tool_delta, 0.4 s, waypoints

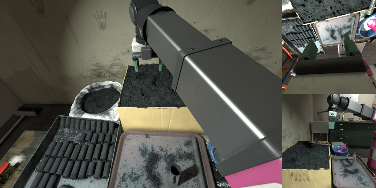R 2 278 454, 1 100 5, 99 0 -10, 76. Camera 698, -7 68 73, 100 10 0

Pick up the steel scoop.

R506610558500517500486
